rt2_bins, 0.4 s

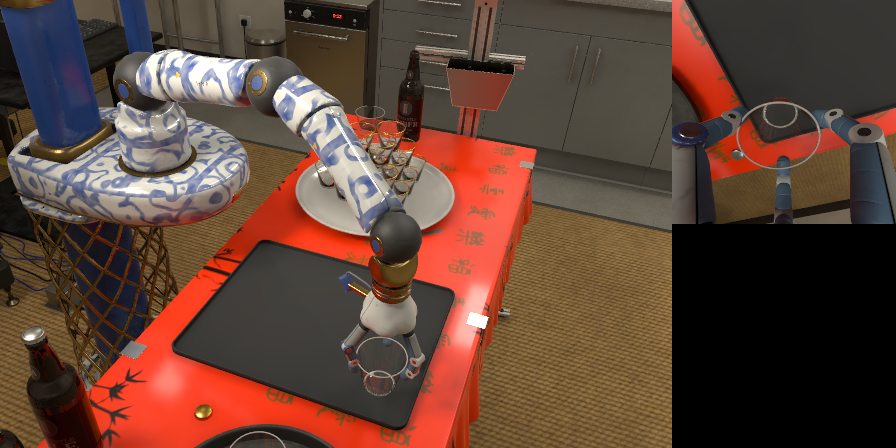R 642 -222 91, -1 0 -100, 77 64 -1, 76, tips 0 -52 147, 37 20 147, -37 21 147. Base. Camera 822 -900 865, -30 75 -58, 93 38 1

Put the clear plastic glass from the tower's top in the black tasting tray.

0 128 126 119 128 128 128 146 128 128 128 128 128 128 128 128 128 128 128 128
